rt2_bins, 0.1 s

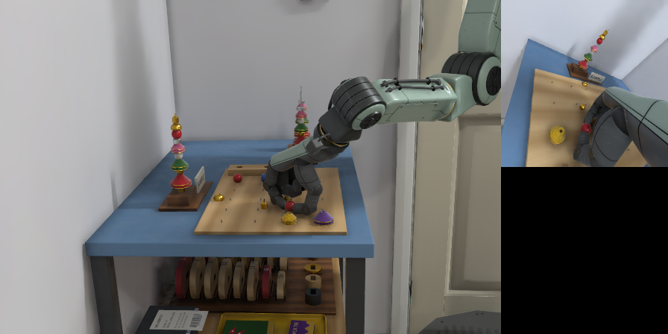R 488 338 766, 7 -3 -100, 86 -50 7, 7, tips 22 37 128, 24 73 130, 8 53 86, -13 49 77. Base. Camera 276 1308 1155, 27 -92 -29, -96 -27 -4

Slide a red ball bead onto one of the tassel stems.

0 128 128 129 128 128 128 249 128 128 128 128 128 128 128 128 127 128 128 128 128 128 128
